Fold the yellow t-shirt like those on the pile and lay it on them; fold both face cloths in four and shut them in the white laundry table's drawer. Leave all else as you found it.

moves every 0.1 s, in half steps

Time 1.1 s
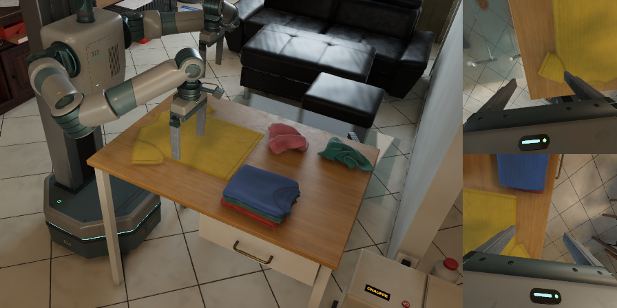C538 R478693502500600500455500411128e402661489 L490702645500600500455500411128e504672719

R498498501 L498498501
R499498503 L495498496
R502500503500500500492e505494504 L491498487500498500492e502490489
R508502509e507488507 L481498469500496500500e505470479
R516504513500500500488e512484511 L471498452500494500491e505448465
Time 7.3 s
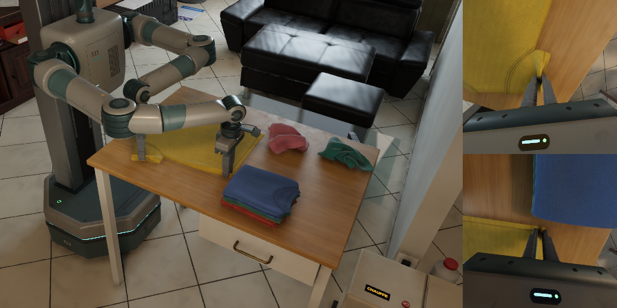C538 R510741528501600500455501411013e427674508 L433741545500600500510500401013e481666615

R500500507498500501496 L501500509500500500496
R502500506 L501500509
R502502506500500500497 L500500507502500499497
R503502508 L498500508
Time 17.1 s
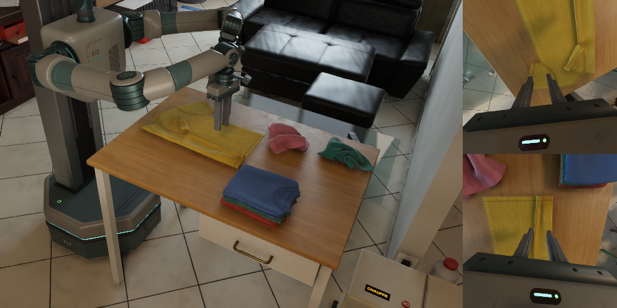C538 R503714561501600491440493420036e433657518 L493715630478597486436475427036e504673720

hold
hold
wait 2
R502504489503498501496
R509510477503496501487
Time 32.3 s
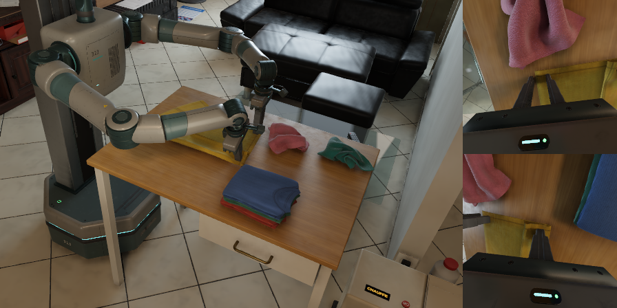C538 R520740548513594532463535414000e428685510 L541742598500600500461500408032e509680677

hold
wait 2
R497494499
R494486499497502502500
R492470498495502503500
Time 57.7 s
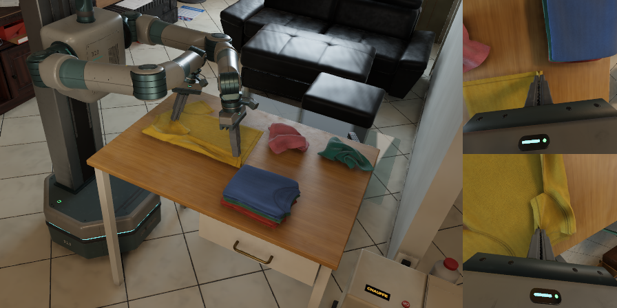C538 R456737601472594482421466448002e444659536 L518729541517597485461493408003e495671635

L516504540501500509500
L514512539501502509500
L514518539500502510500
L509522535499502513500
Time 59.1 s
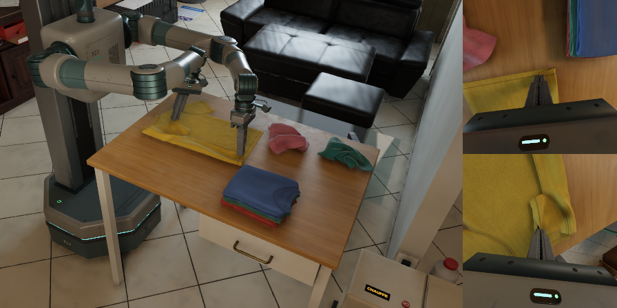C538 R456737601472594482421466449002e444659536 L522737552502599483461485409003e501678646

R497498499500500500514 L498498501500500500506
R497498499500500500506 L498496501
hold
hold
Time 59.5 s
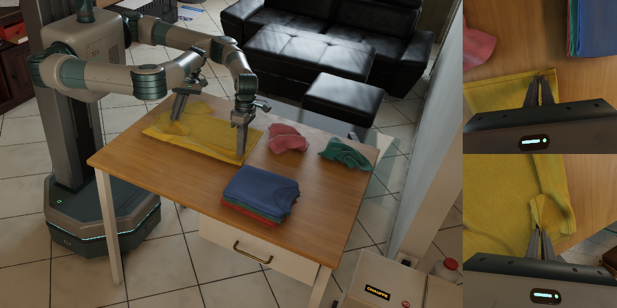C538 R456736601471594482421466448007e444659536 L522737552502599483461485409007e501678646

R498498501500500500508 L498496501500498500507
hold
L499496503
hold
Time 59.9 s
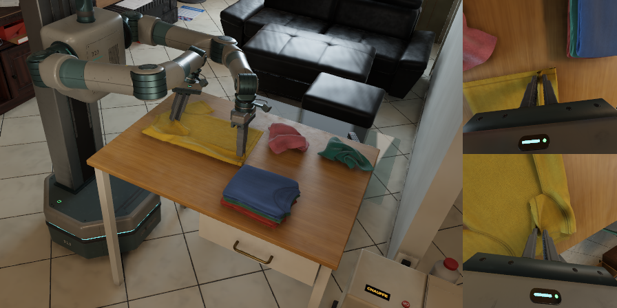C538 R456736601471594482421466448015e444659536 L522737552502599483462485409014e501678646

R498498501500500500507 L498498501500500500508
R498496501 L498496501
hold
hold
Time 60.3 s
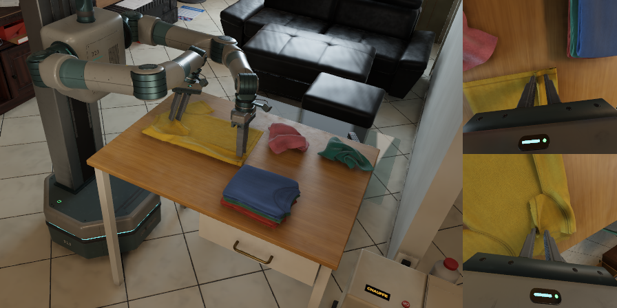C538 R456736601471594482421466448022e444659536 L522737552501599483462485409022e501678646

R499498503 L499496503
R503498505 L503498508
R512496511 L507496517
R523492516501500497500e507496517 L513492530
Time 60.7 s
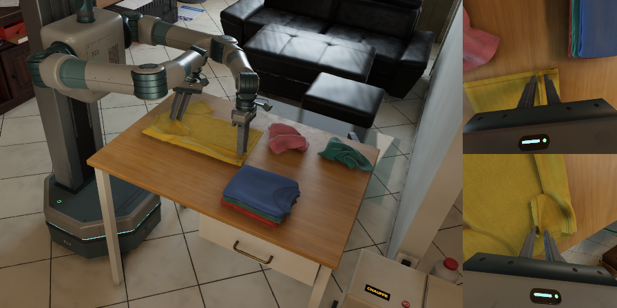C538 R458736602471594482421466448022e444659537 L523737553502599483462485409022e501678647

R535480522504500495500e506488520 L517480542504500499500
R544462525506500491500 L521464548508500502500
R548456530508502487500 L521458556513500501500
R543462538510500483500 L521462558513500501500
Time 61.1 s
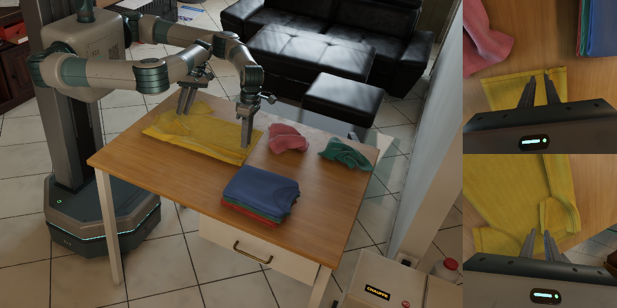C538 R465731606476596485420471448022e445656540 L527732561501599487462488408022e503675651

R539476553510500483505 L523474565513502501505
R535490568512500482500 L526482569510500500500
R534496581510500483500 L527488571510500500500
R533496587512500482500 L526494572
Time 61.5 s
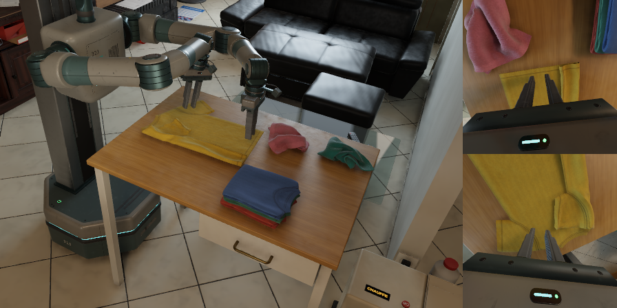C538 R471729616484598490418482446027e447655545 L531729572501600493461494408027e505672656

R534496591512500482500 L524498571507500500500
R530498589512500482500 L524498571507500500500
R530500586510500483500 L525498568510500500500
R528500583510500483500 L525498568510500500500
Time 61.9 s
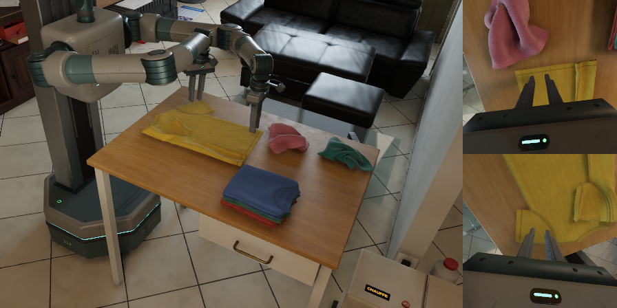C538 R476729630494600496416492446027e449655553 L536729583501600497461497408027e507672664

R530504574510500486507 L522504563508500502507
R532512561509500489500e510508539 L519510560
R535522544e509514535 L516520552
R538530530504500495500e510522532 L515530546502500499500
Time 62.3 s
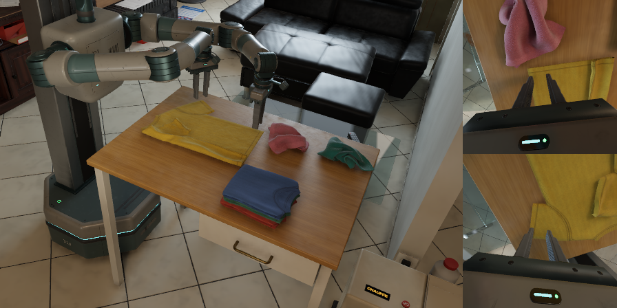C538 R481731640499600500416499445034e451656561 L539731592500600499461499408034e508673671

R534532521 L512532535
R526528513 L509526528
R516520509 L507516517
hold
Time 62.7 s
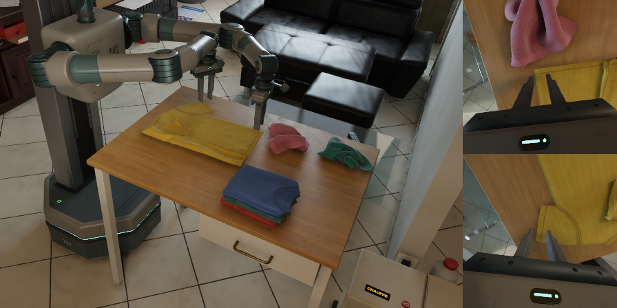C538 R486736642500600500416500445034e453659564 L541736596501600500461500408034e509675675

hold
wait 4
L496498498
hold
hold
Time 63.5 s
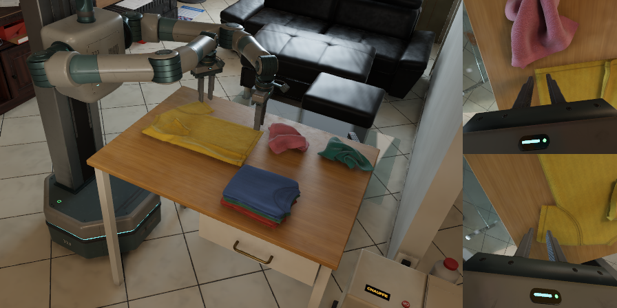C538 R486736642500600501416500445034e453660565 L541736597501600500461500408034e509676675

R496502498 L496504501
R493510497 L497510502
R493518497 L498518504
R494522499 L499520503
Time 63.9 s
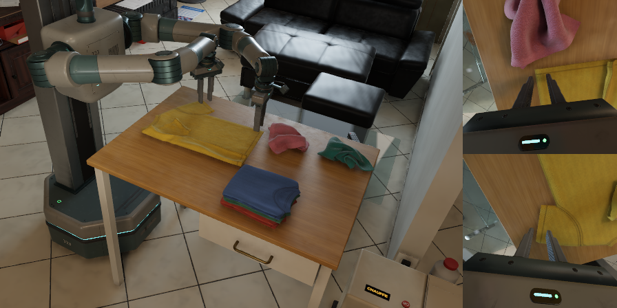C538 R485738642500600501416500445034e453661564 L541738597501600500462500408034e509676676

R496522498 L502522503
R494520499 L502522503
R494514499
hold
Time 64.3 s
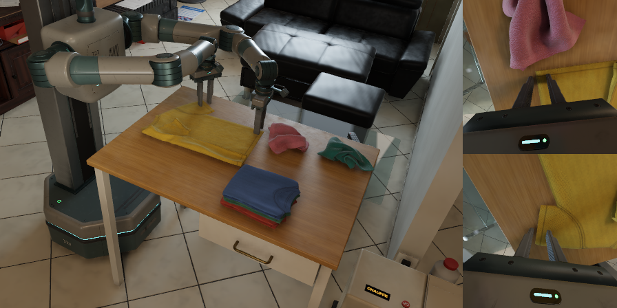C538 R485741642500600500416500445034e453663564 L542742597501600500461500408034e509678676

hold
hold
R496500498500500500495 L498500497500500500495
R493500497500500500490 L497500495500500500490
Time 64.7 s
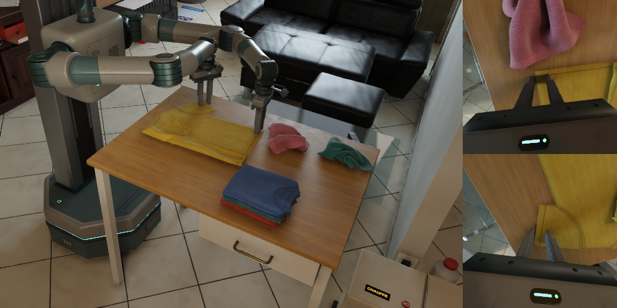C538 R485741642500600500416500445024e453663564 L542742597501600499461500408024e509679676

R492500496 L495500493
R491500494500500500495 L495500493502500499494
R493500493 L494500495
R491500494500500500495 L494500495500500500496
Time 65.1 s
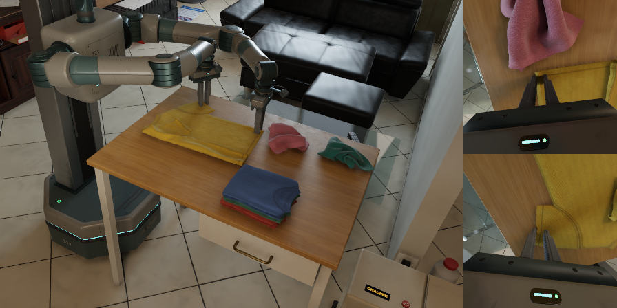C538 R484741641500600500416500445014e453663563 L541742596501600500461500408014e509678675

R491500494 L494500495500500500500
R492500496500500500496 L495500493500500500495
R492500496 L495500493
R492500496500500500497 L495500493500500500497
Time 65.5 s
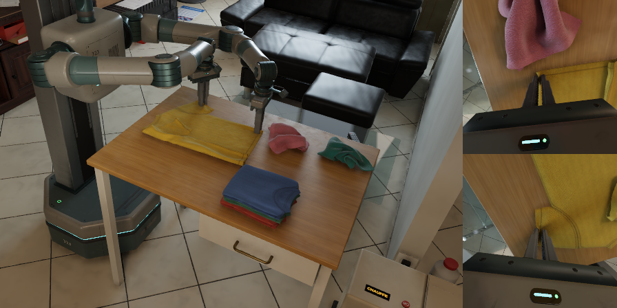C538 R483741641500600500416500446004e453662562 L541742596501600500461500408004e508679675

R492500496 L495500493
R491500497500500500495 L495500493
R491498497 L497500492
R491498497 L497500492
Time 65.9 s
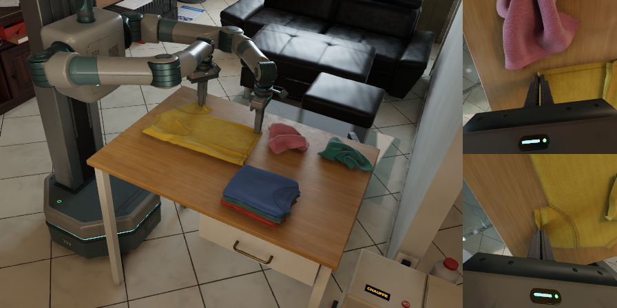C538 R482741640500600500416500446002e453662562 L540742595501600500461500408004e508679674

L497500495500500500490
hold
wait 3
R499496498502498499500 L496498498
R499494498 L496496498502500499500
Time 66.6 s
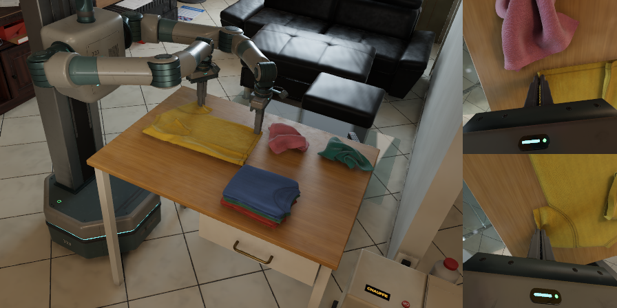C538 R481741640500600500416500445002e452662561 L540742594500600500461500408004e508679673

R497486495503494498500 L496494498
R497476492503490498500 L496490498503500498500
R494466487505486497500 L497484495503500498500
R493458483505482497500 L494480492505500497500
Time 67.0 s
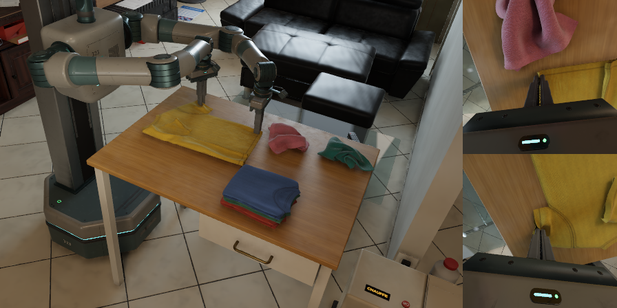C538 R481739639501600502419502442002e452661559 L540741594501600501461501408004e508678672

R487452477507480495500 L493476490
R485446471508476497500 L491472487504502495500
R482444464508474497500 L490470485504502495500
R480440458509472496500 L487468482505502494500
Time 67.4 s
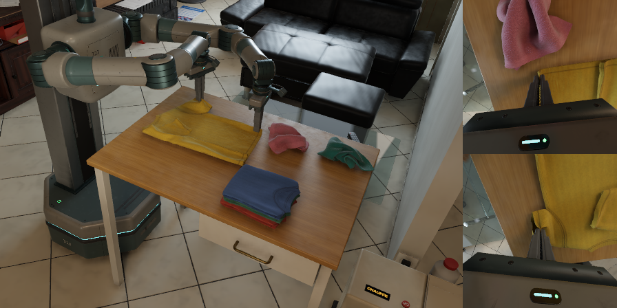C538 R480731635502600506427506432002e449658551 L539737592503600503461504408004e508675670

R476442451509472496500 L487468477507500495500
R472444446509472496500 L485470474507500495500
R471450440509472496500 L485474474507500495500
R468456437509470496500 L483478473505502494500
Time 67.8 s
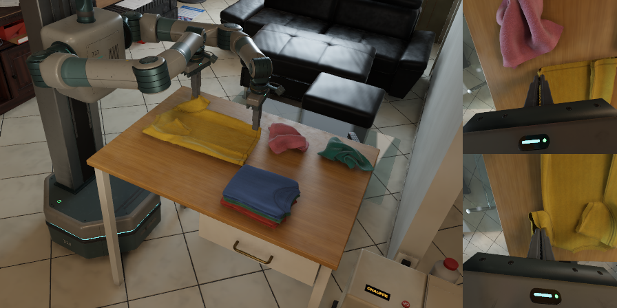C538 R476722627504599512438512422002e445655539 L537733588506600506461508408004e507672665

R466464433509470496500 L485480471505502494500
R464470430509470496500 L484480470505502494500
R463478428509472496500 L483484468507500495500
R462484427509472496500 L483490468507500495500
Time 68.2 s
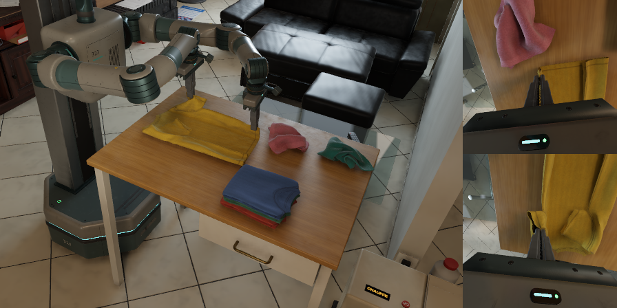C538 R471717616504598518452518414002e438656525 L535730584509599509460512409004e505670659

R463490426509470496500e444522412 L482494466507500495500
R463496426509470496500 L482498466505502494500
R463504426509470496500 L483500468505502494500
R463514428509472496500 L484504470505502494500
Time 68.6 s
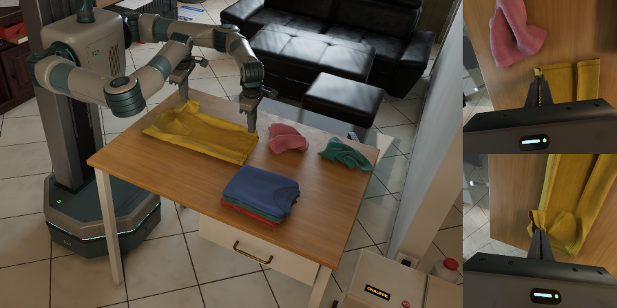C538 R465716604503597524467524409002e429660512 L533729578511599513460516410004e503669652

R466524433509472496500 L485508471505500494500
R470530438509472496500 L483512473505500494500
R471534444509470496500 L483514475505500494500
R476536448509470496500 L485516479507502495500
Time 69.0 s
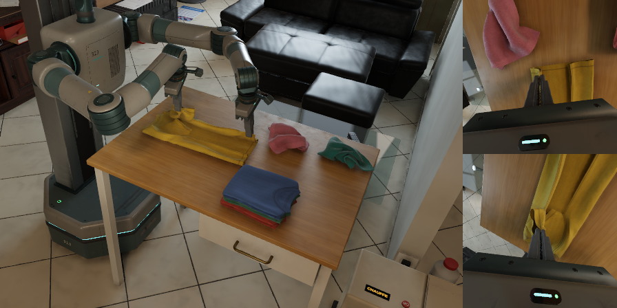C538 R460720594501595530482529406002e419668501 L530731574515598516461520410004e501669646

R479540456509472496500 L487516482507502495500
R483542465507474495500 L490516485
R486544473507476495500 L492516488504500495500
R489542481507478495500 L494514492504500495500
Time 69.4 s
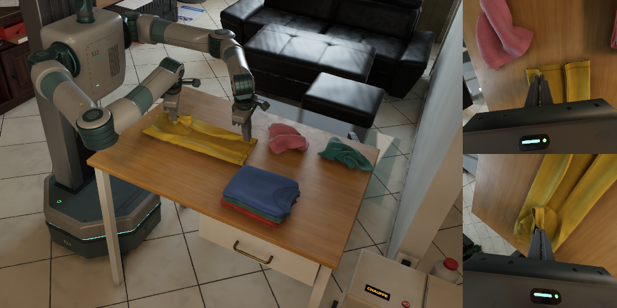C538 R458727587499594534497534406002e413676495 L529734571517597518460524411004e499670642

R491536487505480497500 L497514495
R494530492505484497500 L498512497503502498500
R497520495503488498500e492518496 L499510498
R499514498e496510498 L498506501502500499500
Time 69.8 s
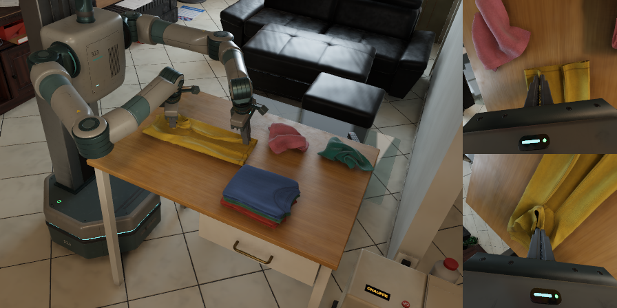C538 R457733585497593537506537407002e410682493 L529737570518596520460526412004e498671640

R498506501502496499500 L499502503
hold
hold
hold
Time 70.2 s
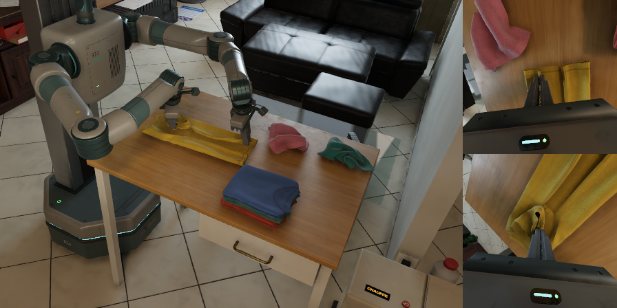C538 R457734585497593538508538408002e409682492 L529737570519596520461526412004e498672639

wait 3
R501500504 L499498506
hold
hold
L499498503
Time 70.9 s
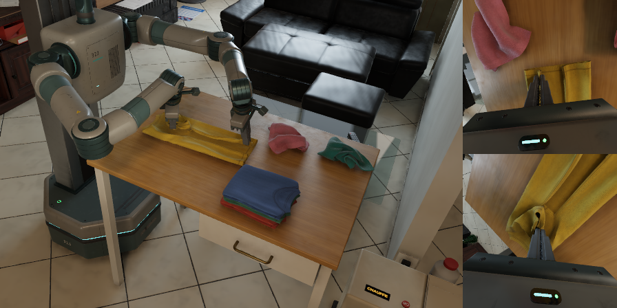C538 R457734585497593538508538408002e409682492 L529737570519596520461526412004e498672640

hold
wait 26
R497496499
R497492495
R493488490
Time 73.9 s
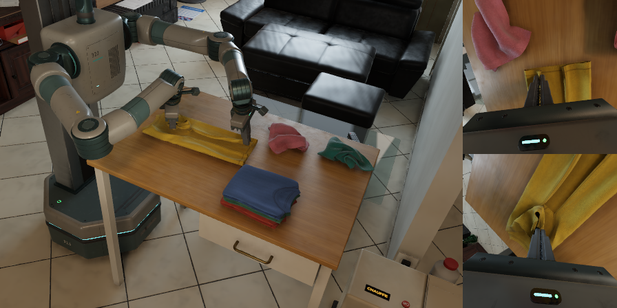C538 R457733585497593538508538408002e409682492 L529737570519596521461526412004e498672640

R493486486
R490490482
R492494481
R492500481
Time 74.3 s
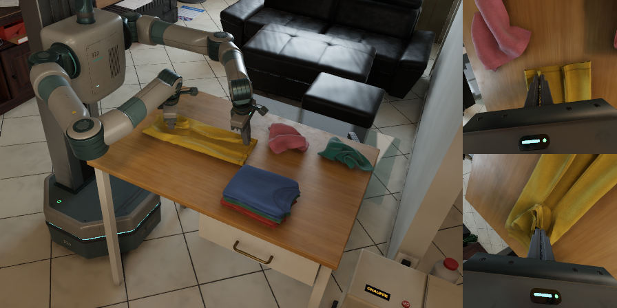C538 R455732582497593538508538408002e407682490 L529737570519596520461526412004e498672640

R493504483
R493506486
R495508489
hold
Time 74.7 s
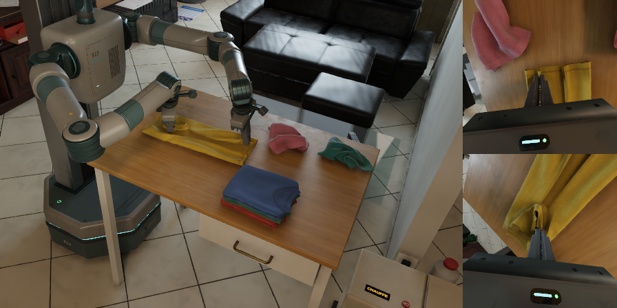C538 R455733579497593538508538408002e404682489 L529737570519596521461526412004e498672640

hold
hold
hold
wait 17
R499498503500500500514 L499498503500500500514
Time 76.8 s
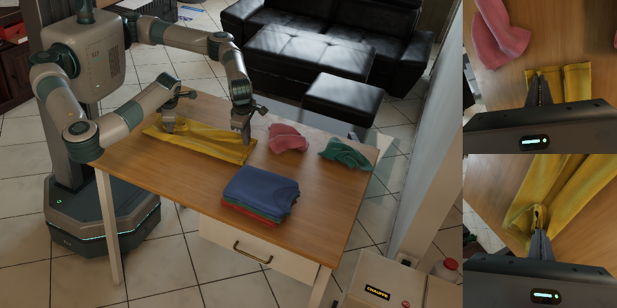C538 R454734579497593538508538408003e404683489 L529737570519596521461526412004e498672640

R501498504500500500513 L499498503500500500511
R502498506
R504498509500500500506 L498496501500500500507
R504498509
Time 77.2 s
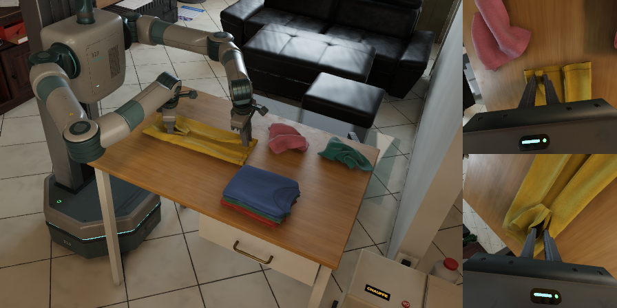C538 R455733580497593538508538408022e404683489 L529737570518596521461526412022e498672640

R504496509 L497494502
R502496503 L493496497
R502494496 L492496491
R500490486 L486494483
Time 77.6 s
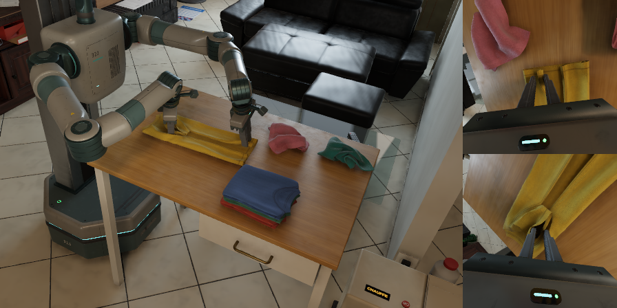C538 R456733580496593538508538408022e405683490 L528737569518596521461526412021e498672639

R496484476 L482490478497500499500
R490468468500504500500 L480474478491498501500
R488454465500510500500 L478460482485496503500
R486446466498516501500e466466479 L475448493480492506500
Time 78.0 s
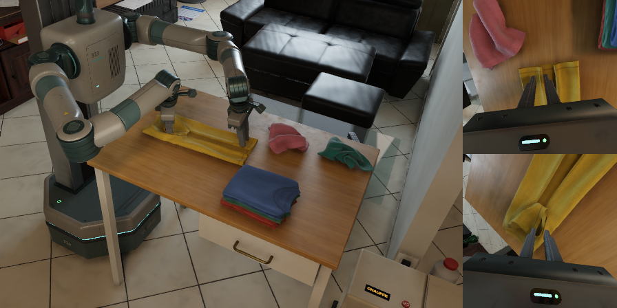C538 R454728575498592538505538408022e402681487 L525733565518597517462522410021e497670638

R487448470499522503504e465466481 L472448502478488508504
R487458475499528506500e470470484 L469454514480480509500
R487468477498534508500e470476484 L467464523484474509500
R488472479500538510500 L464470532487470509500
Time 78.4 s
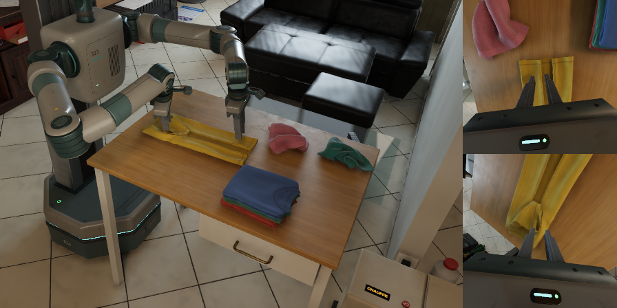C538 R453722570501593538490538408026e396675484 L520726567512599508471511405025e500667645

R486476480501540512500 L462474541487466509500
R485478481501542512500 L456474550488466511500
R485478481501542512503 L454472556486464512504
R485482486499544513500 L450474561486464512500
